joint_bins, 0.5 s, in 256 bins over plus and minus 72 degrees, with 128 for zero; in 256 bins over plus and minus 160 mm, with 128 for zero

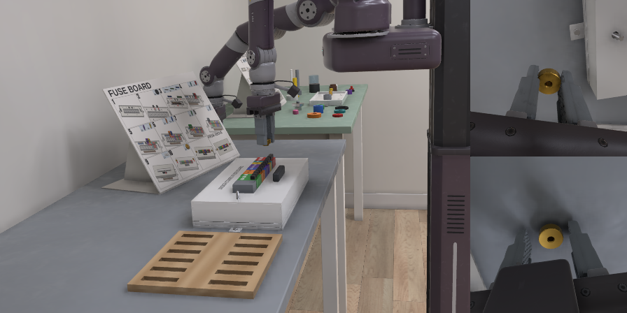R joints 20 108 -18 41 0 49 -18, 566 -376 18, 0 0 -100, -5 -100 0, 48. L joints -42 63 2 111 -1 4 20, 326 -47 95, 0 0 -100, 38 93 0, 25. Torso joints 855. Base. Camera -21 1541 427, 26 -94 -22, -97 -25 -6

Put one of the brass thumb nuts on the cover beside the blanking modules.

128 128 128 128 128 128 128 129 143 122 133 138 129 119 135 0 128 128 128 128
